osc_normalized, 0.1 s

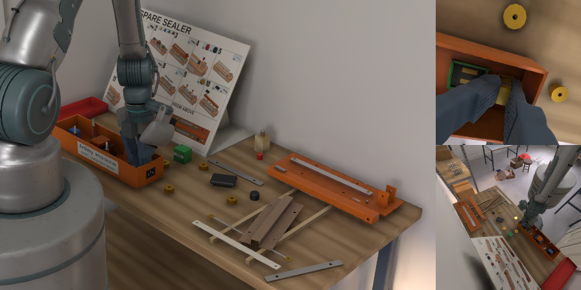R 423 188 32, 1 -10 -100, 15 -98 10, 11. Base. Camera -418 -1043 895, 58 67 -47, 77 -64 4

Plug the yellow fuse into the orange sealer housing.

[0.002, 0.001, 0.016, -0.004, 0.002, 0.001, 1.00, 0.000, 0.000, 0.000]
